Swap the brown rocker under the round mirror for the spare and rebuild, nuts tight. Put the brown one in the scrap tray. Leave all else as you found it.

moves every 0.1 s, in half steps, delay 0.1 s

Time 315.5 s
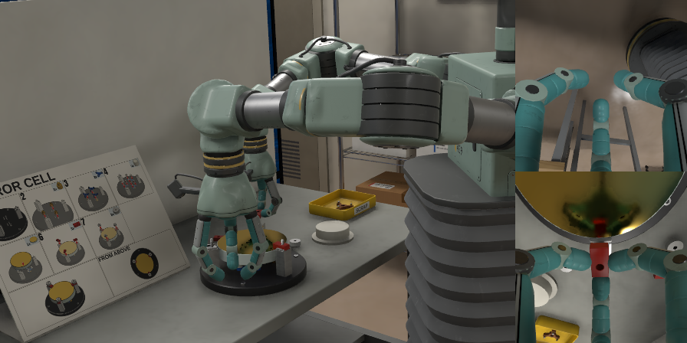C516 R491637645500600500427501569017t500481633i513508633m487508632e538558694 L480610510500600500499500600029t500523646i520489647m481489647e536544466

R502498499
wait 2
R500498500
R498498499
hold
R500500500
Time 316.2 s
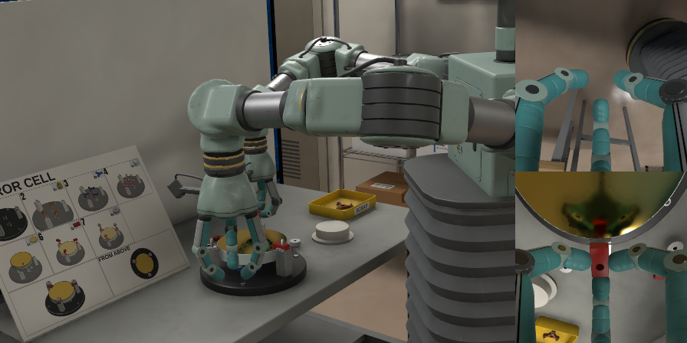C516 R490637645500600500428501569017t500481633i513508633m487508632e538558694 L480610510500600500499500600029t500523646i520489647m481489647e536544466

R502502501
hold
R504502501
R504502501
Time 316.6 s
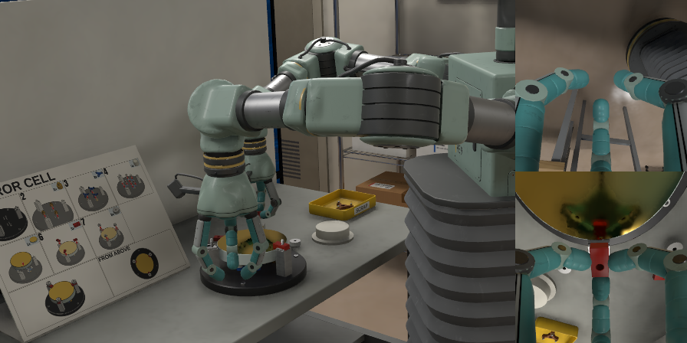C516 R490638645500600500427501569017t500481633i513508633m487508632e538559694 L480610510500600500499500600029t500523646i520489647m481489647e536544466

R504504501
R504504501
R502506501
R502508501
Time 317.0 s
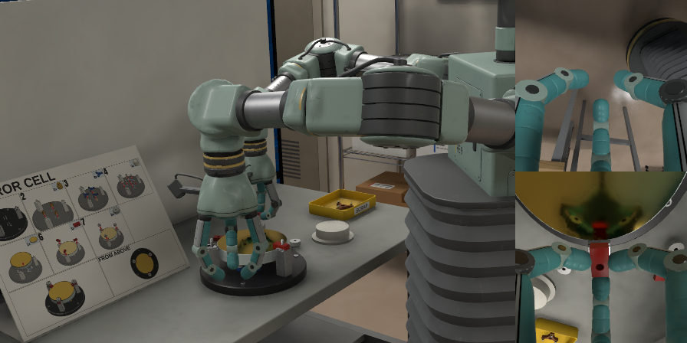C516 R490639645500600500427500569017t500481633i513508633m487508633e538559694 L480610510500600500499500600029t500523646i520489647m481489647e536544466

R502510499
R502510499
R502508499
hold
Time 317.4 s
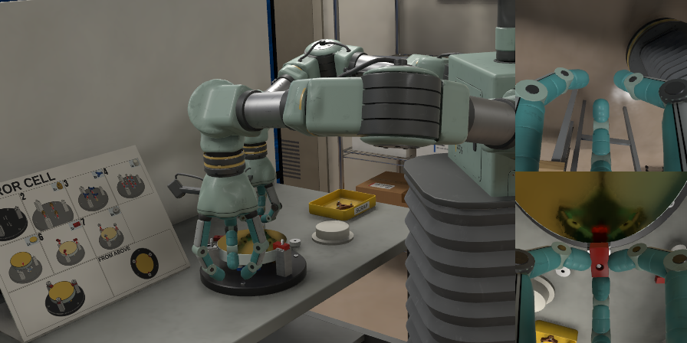C516 R490641645500600500427501569017t500481633i513508633m487508633e537560694 L480610510500600500499500600029t500523646i520489647m481489647e536544466

hold
hold
R504498499m500499499
R504500499500498500500
hold
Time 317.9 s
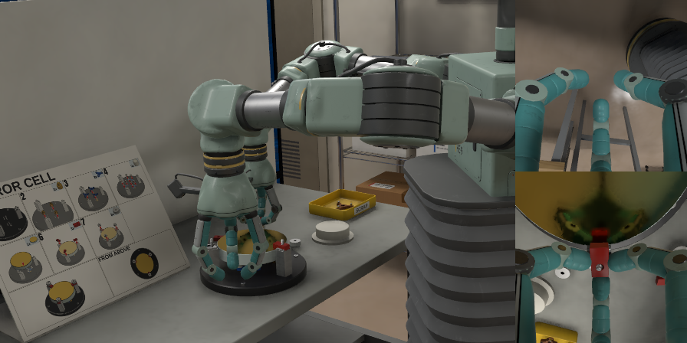C516 R490641645500600500427500569017t500481633i513508633m486507632e537561694 L480610510500600500499500600029t500523646i520489647m481489647e536544466

R502502501
R502502501
R502504501t500502499i498498498
Rt500501500i499499500
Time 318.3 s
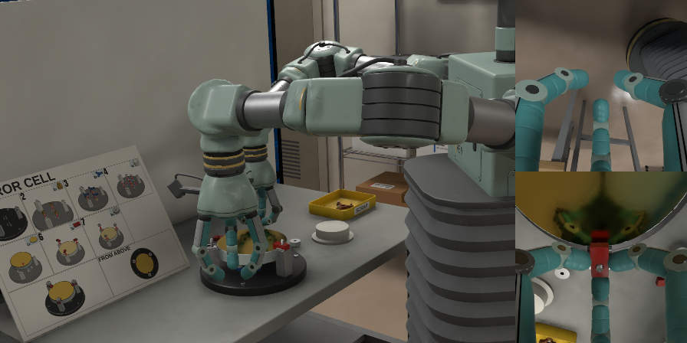C516 R490642645500600500427501568017t500481633i513508633m486507632e537561694 L480610510500600500499500600029t500523646i520489647m481489647e536544466

Rt500499500i501500500m499500500
Rt500498500i502501500m498501500
Rt500496500i504502500m497502500
Rt500495500i504502500m496503500
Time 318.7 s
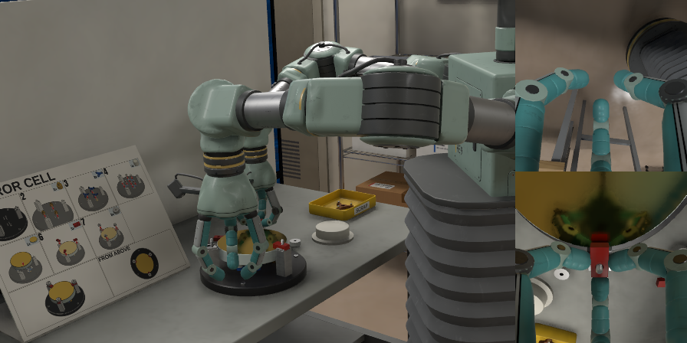C516 R490642645500600500427501568019t500480633i514508633m485507632e537561694 L480610510500600500499500600029t500523646i520489647m481489647e536544466

Rt500493500i508504500m493505500
hold
Rt500498500m496503501
hold
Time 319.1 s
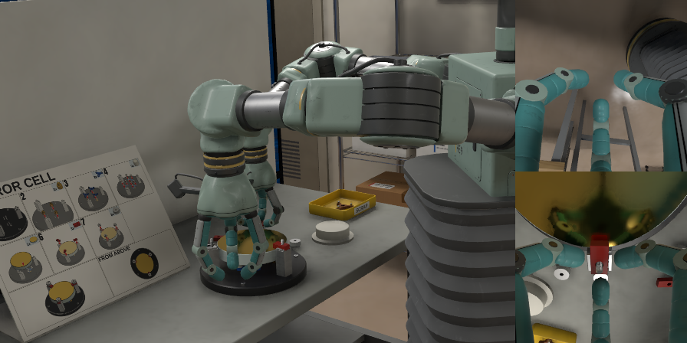C516 R490642645500600500427501568034t500473633i522512633m479512632e537561694 L480610510500600500499500600029t500523646i520489647m481489647e536544466

Rt500501500
R502498501
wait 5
R504498501
hold
hold
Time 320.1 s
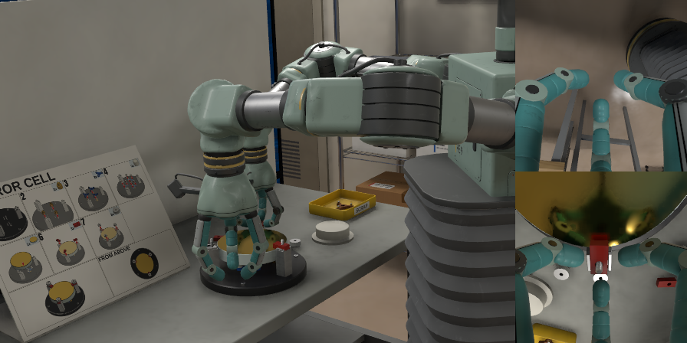C516 R490643646500600500427501568035t500474633i523513633m478513633e537561694 L480610510500600500499500600029t500523646i520489647m481489647e536544466

hold
R502482499
R502466499500504500500
R502450499500530500500
R499446502500562500500e502474499
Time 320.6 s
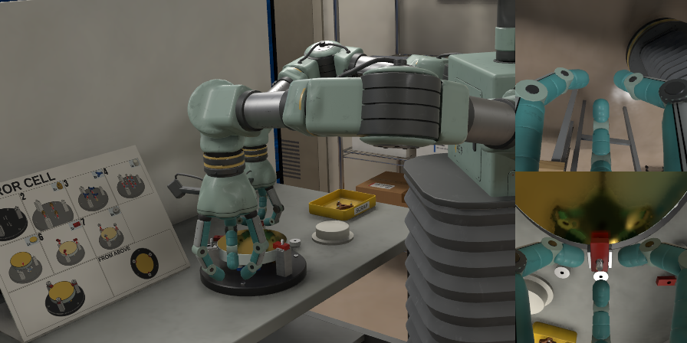C516 R490640645500600500428501569035t500474633i523513633m478513633e538559694 L480610510500600500499500600029t500523646i520489647m481489647e536544466

R493452510502598501500
R484460520502624501500
R474474530500638500500
R470486537500644500500
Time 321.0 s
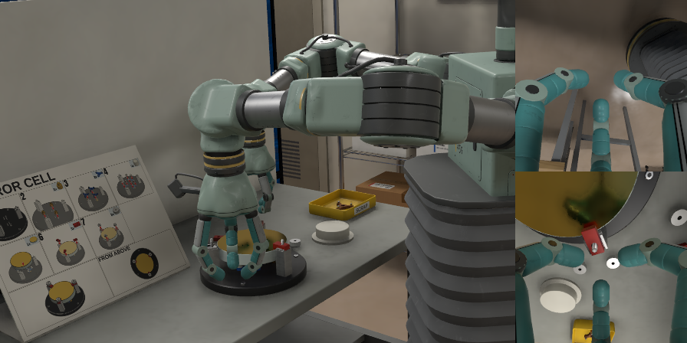C516 R489633647500600500473500596035t500474633i523513633m478513633e539557695 L480610510500600500499500600029t500523646i520489647m481489647e536544466

R467498540500646500500
R469504543500648500500
R471512542500648500500
R474518540502648501500
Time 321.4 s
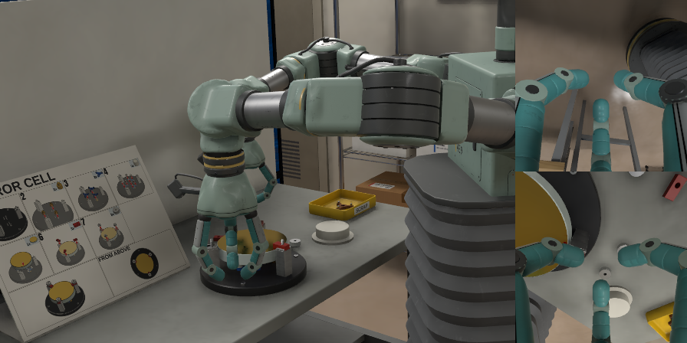C516 R483632654500600500552500585035t500474633i523513633m478513633e539561696 L480610510500600500499500600029t500523646i520489647m481489647e536544466

R476524539502646501500
R476526539502646501500
R475528536500646500500
R473528534500648500500
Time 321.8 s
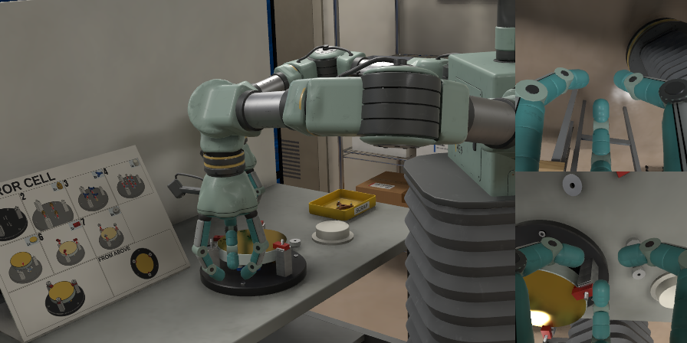C516 R479637660500600500598500519035t500474633i523513633m478513633e539566696 L480610510500600500499500600029t500523646i520489647m481489647e536544466

R473528534500648500500
R473526534502648501500
R473526534502646501500
R474526532502646501500
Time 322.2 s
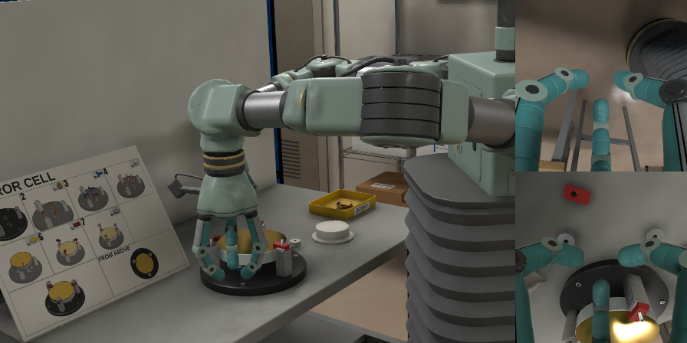C516 R474642666501600500581499441035t500474633i523513633m478513633e538571695 L480610510500600500499500600029t500523646i520489647m481489647e536544466

R474526530500648500500
R476526531500648500500
R476528531502648501500
R477532529502644501500
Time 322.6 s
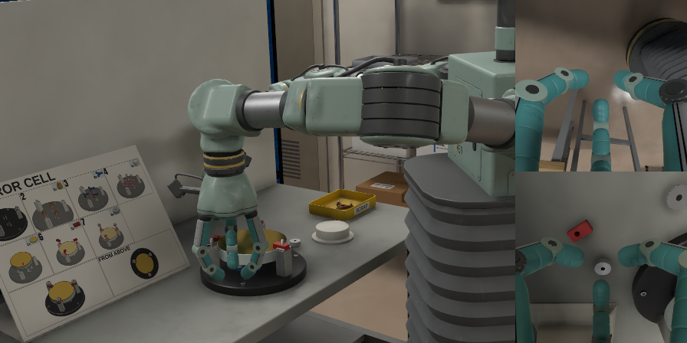C516 R469646671501600499511499401035t500474633i523513633m478513633e536577692 L480610510500600500499500600029t500523646i520489647m481489647e536544466

R481536523502630501500
R489536517499610502500
R495526511499574502500
hold
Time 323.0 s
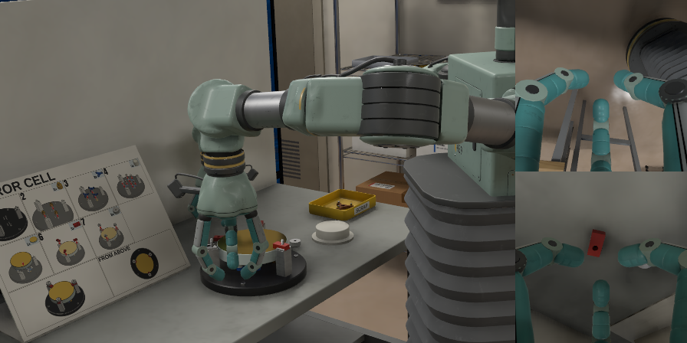C516 R466652675500600500443500418035t500474633i523513633m478513633e535582690 L480610510500600500499500600029t500523646i520489647m481489647e536544466

hold
hold
hold
R502508501
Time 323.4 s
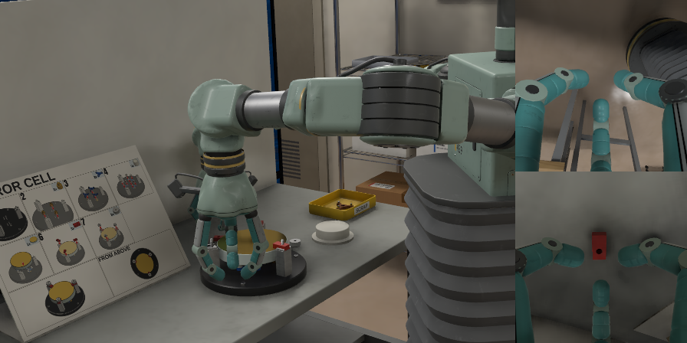C516 R466653676500600499435499424035t500474633i523513633m478513633e535583690 L480610510500600500499500600029t500523646i520489647m481489647e536544466

R501520502
R503532503
R503536503
R502532501
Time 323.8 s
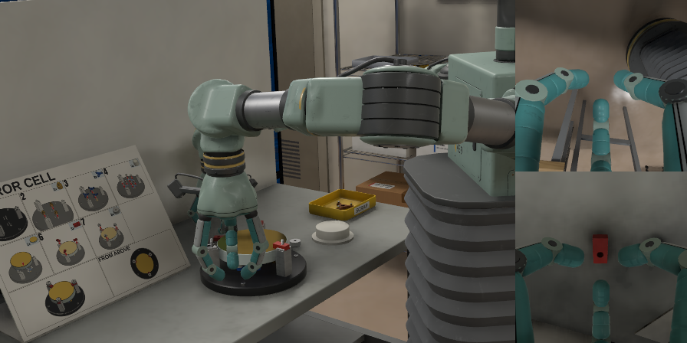C516 R466657676500600499435500424035t500474633i523513633m478513633e535585689 L480610510500600500499500600029t500523646i520489647m481489647e536544466

R501526498
R501516498
hold
hold
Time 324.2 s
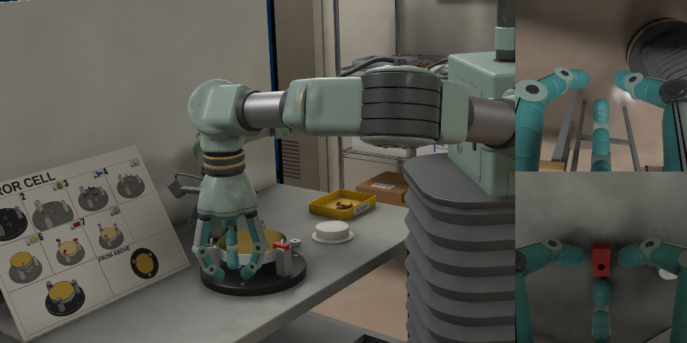C516 R465662676500600499435499424035t500474633i523513633m478513633e534587688 L480610510500600500499500600029t500523646i520489647m481489647e536544466

Rt500504500i496498500m504498500
Rt500505500i495498500m505497500
R504498501t500505500
Rt500504500i495498500m505497500
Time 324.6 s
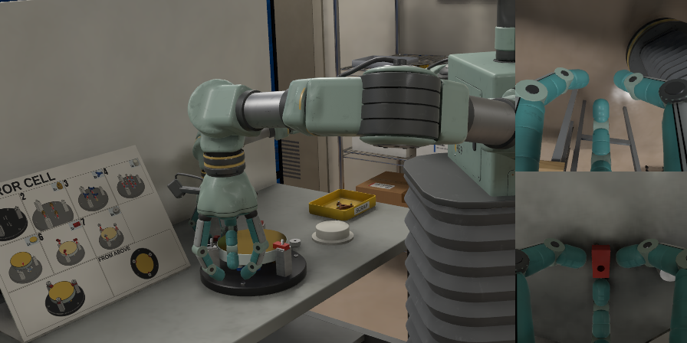C516 R465662676500600499435499424028t500478633i519511633m481511633e534588688 L480610510500600500499500600029t500523646i520489647m481489647e536544466

Rt500503500i496497500m505497500
Rt500503500i496497500m505497500
Rt500504500i496497500m505497500
Rt500504500i495497500m505497500
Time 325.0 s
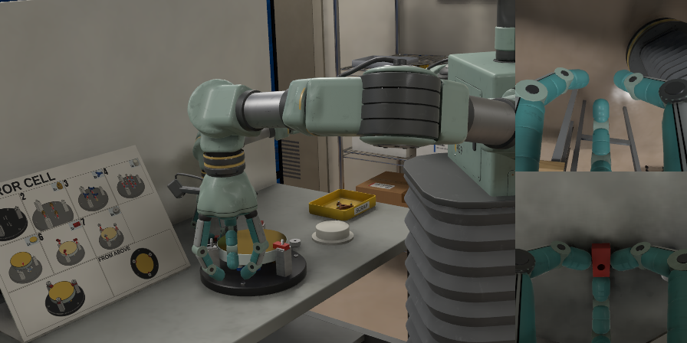C516 R465662677500600499435499424018t500482633i515509633m487508633e534588688 L480610510500600500499500600029t500523646i520489647m481489647e536544466

Rt500500499i498499499m501499499
Rt500502497i496498496m504498496
Ri496497496
Rt500504498i495497497m504498497
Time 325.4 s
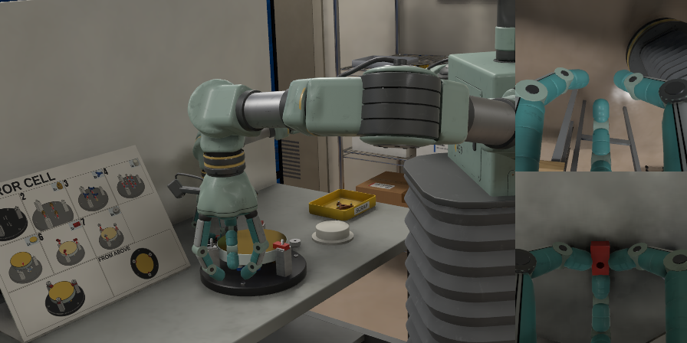C516 R465662677500600499435499424015t500482632i514508633m489506632e534588688 L480610510500600500499500600029t500523646i520489647m481489647e536544466

Rm503498499
hold
Ri496496497
R502486499
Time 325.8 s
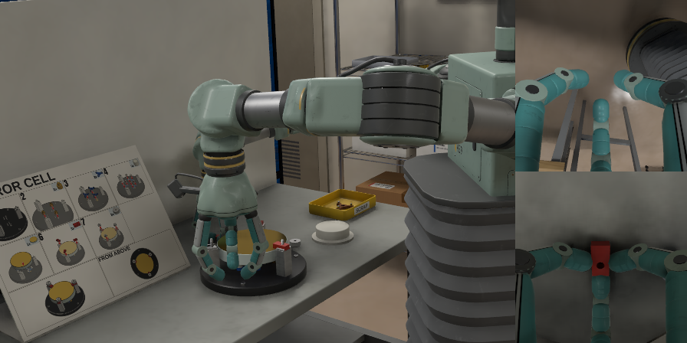C516 R465662677500600499435499424015t500482632i513509633m489506632e534588688 L480610510500600500499500600029t500523646i520489647m481489647e536544466

R502466499500496500500
R502432494500492500500i495495496
R500398485500488500500
R500364473500486500500t500504498
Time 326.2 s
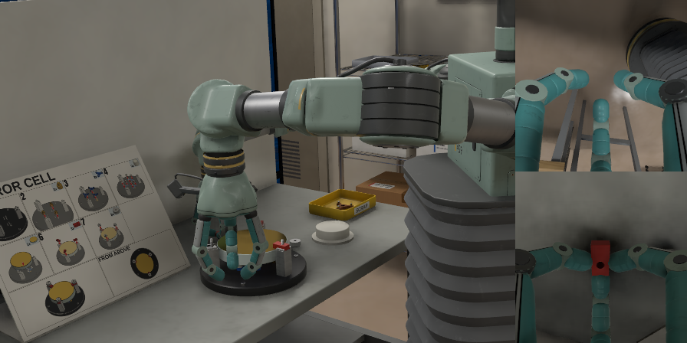C516 R465656676500600499437499423014t500482633i514508633m489506632e534583689 L480610510500600500499500600029t500523646i520489647m481489647e536544466

R502336459500484500500m503499499
R501324452502482501500
R500322450501480498500
R499328448501478498500
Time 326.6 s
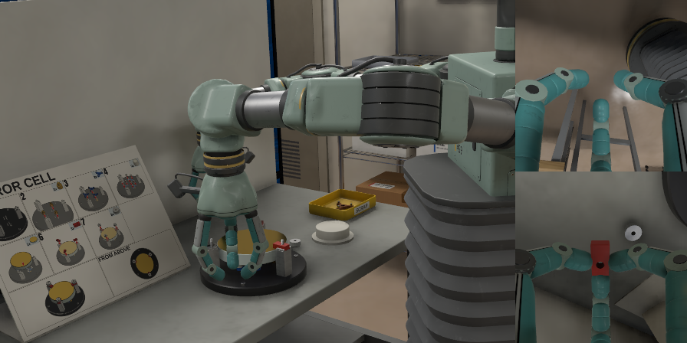C516 R465631670499600500444499417014t500482633i514508633m489506632e533568690 L480610510500600500499500600029t500523646i520489647m481489647e536544466

R497328439501478498500
R500350416500478500500i495494496
R501388384500478500500
R502452359500478500500
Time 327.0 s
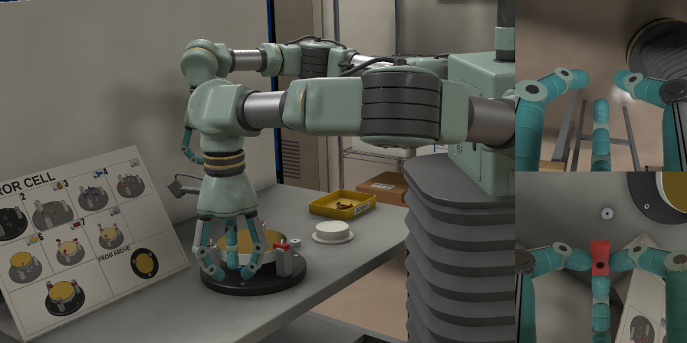C516 R464605660500600500455500411014t500482633i514508633m489506632e530553683 L480610510500600500499500600029t500523646i520489647m481489647e536544466

R500520350500476500500i496495497m502500500
R497572355500478500500t500503498i496496497m501500500
R493598367500478500500
R492600379500482500500
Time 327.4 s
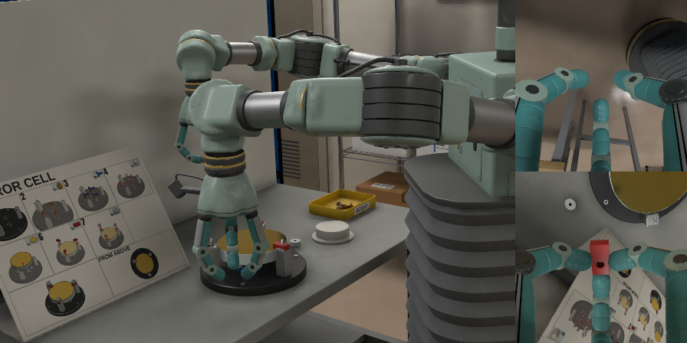C516 R463608636500600500467500406015t500482633i514508633m489506633e522557672 L480610510500600500499500600029t500523646i520489647m481489647e536544466

R493590396498482499500t500504498
R496578415498486499500
R500564435498488501500
R502552457499490502500
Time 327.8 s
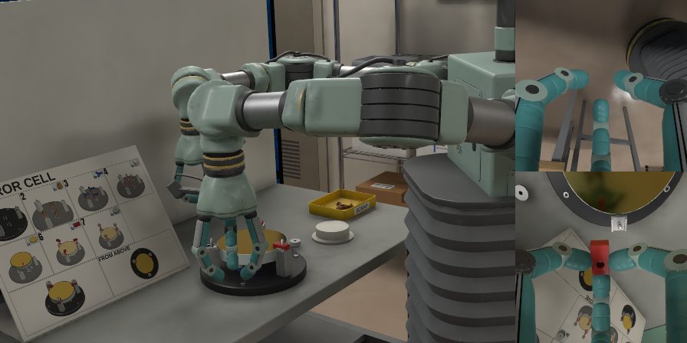C516 R461623619501600500476500403015t500482633i514508633m489506633e517566662 L480610510500600500499500600029t500523646i520489647m481489647e536544466

R505540476
R505528491
R504520499
R504512501
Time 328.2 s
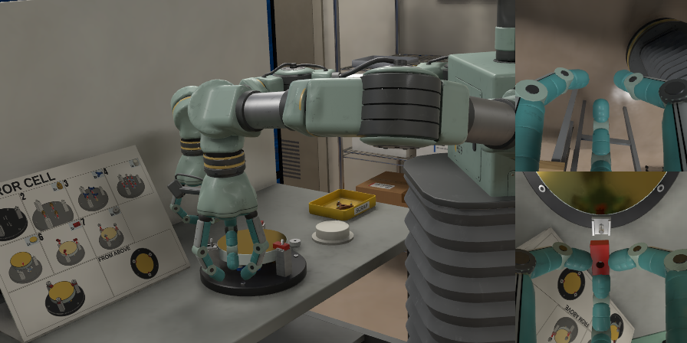C516 R461630615500600500479500402015t500482633i514508633m489506633e516570660 L480610510500600500499500600029t500523646i520489647m481489647e536544466

hold
hold
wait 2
R508506502500502500500
R512516503500504500500
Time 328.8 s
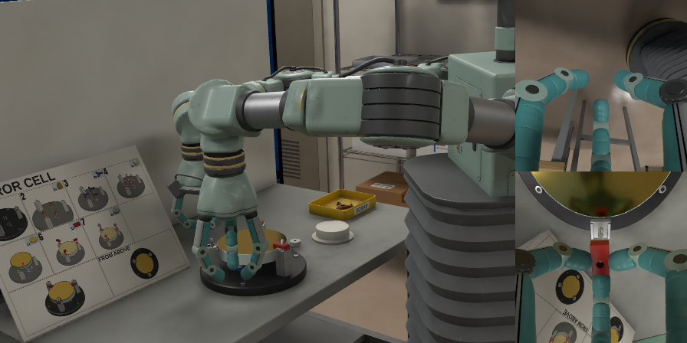C516 R462631615500600500479500402015t500482633i514508633m489506633e516571660 L480610510500600500499500600029t500523646i520489647m481489647e536544466

R517526507500506500500
R517528507500506500500
R513524506
R510518503
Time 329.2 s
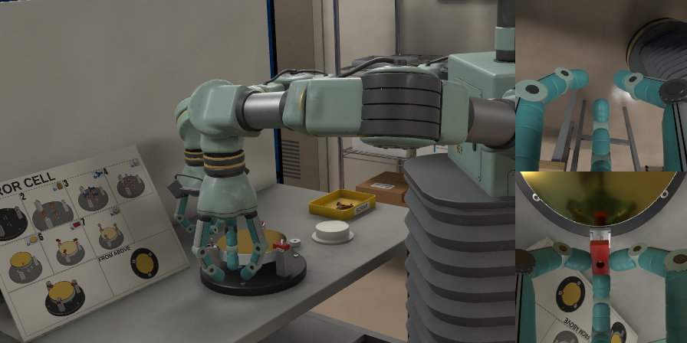C516 R463635616500600500476500403015t500482633i514508633m489506633e517574662 L480610510500600500499500600029t500523646i520489647m481489647e536544466

hold
R504504501
hold
hold
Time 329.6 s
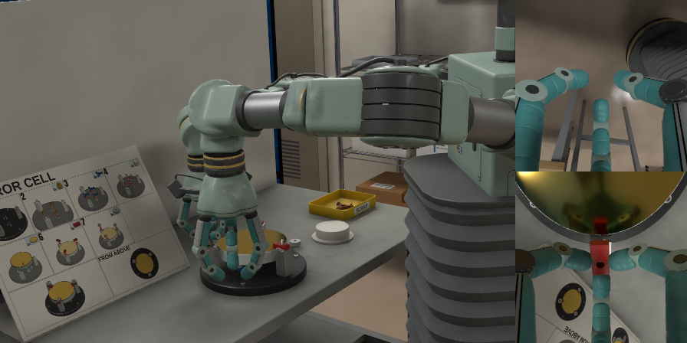C516 R464637616500600500476500403015t500482633i514508633m489506633e517575663 L480610510500600500499500600029t500523646i520489647m481489647e536544466

hold
R504498501
R504500501
R504502501
R504504501
hold
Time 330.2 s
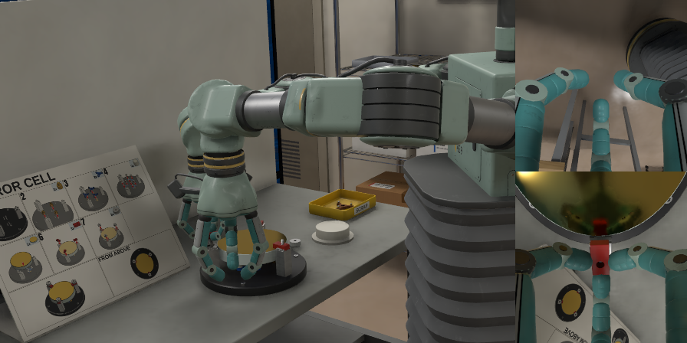C516 R464638616500600500476500403015t500482633i514508633m489506633e517575663 L480610510500600500499500600029t500523646i520489647m481489647e536544466

R504502501
R504502501
R504504501
R504508501
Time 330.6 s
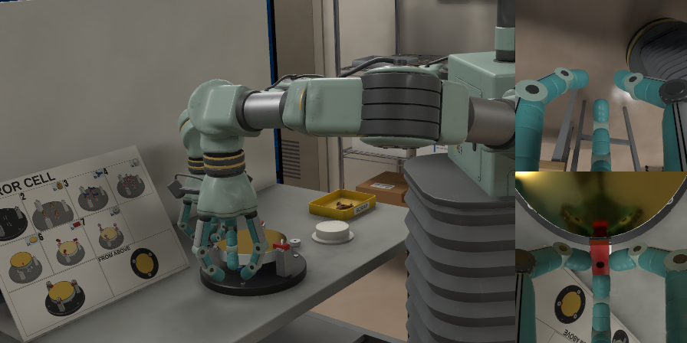C516 R464639616500600500476500403015t500482633i514508633m489506633e518576663 L480610510500600500499500600029t500523646i520489647m481489647e536544466

R504510501
R504512501
R504512501
hold
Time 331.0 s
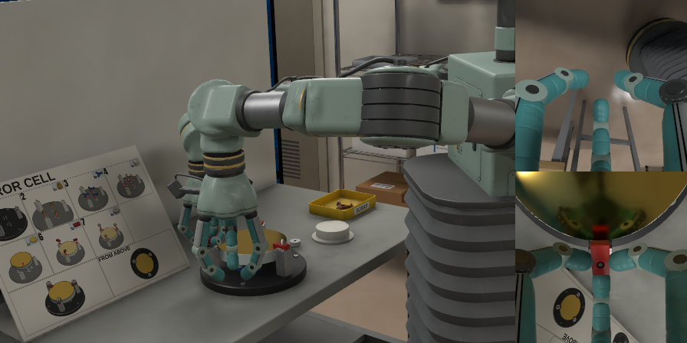C516 R464641616500600500476500403015t500482633i514508633m489507633e518577663 L480610510500600500499500600029t500523646i520489647m481489647e536544466

hold
Rt500503498m501498499
hold
hold
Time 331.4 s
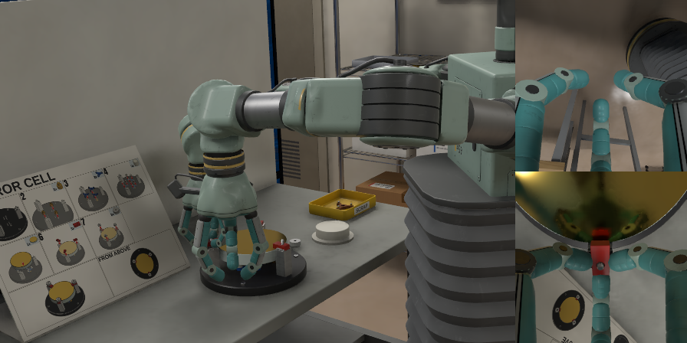C516 R464641616500600500476500403015t500482633i514508633m489506633e518577663 L480610510500600500499500600029t500523646i520489647m481489647e536544466

R504498501
R504500501500496500500
hold
R503502503
R503502503
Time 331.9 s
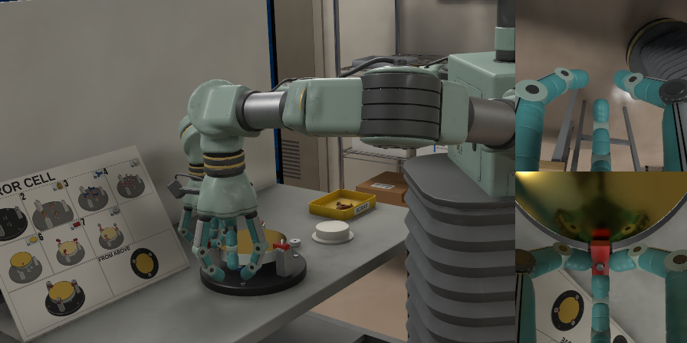C516 R464642616500600500477500403015t500482633i514508633m488506633e518578662 L480610510500600500499500600029t500523646i520489647m481489647e536544466

R504504501i497497498m501500500
Rt500501500i499499500
Rt500499500i501500500m499500500
Rt500497500i502501500m498501500
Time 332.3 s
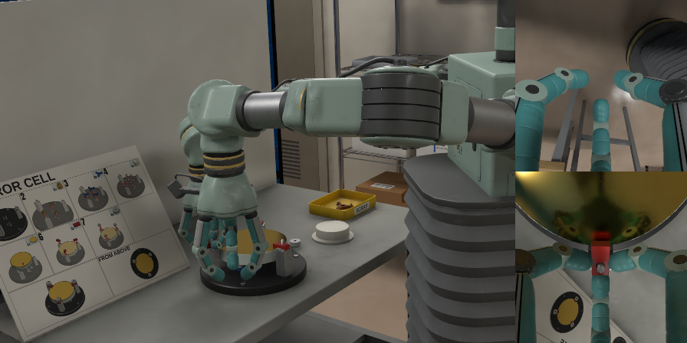C516 R464642616500600500478500403015t500482633i514509633m488506633e518578662 L480610510500600500499500600029t500523646i520489647m481489647e536544466

Rt500496500i504502500m497502500
R502498501t500495500i505503500m496502499
R502498501t500490501i510505500m491506499
Rt500490501i510505500
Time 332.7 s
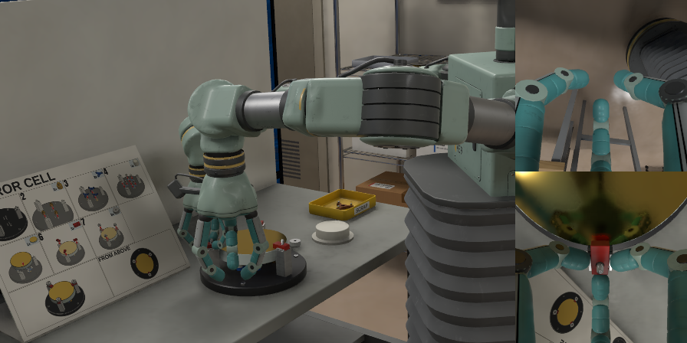C516 R464643616500600500478500403023t500478632i517510632m485508633e518578662 L480610510500600500499500600029t500523646i520489647m481489647e536544466

Rt500495500i506503500
Rt500501499i501500500
hold
Rt500503500
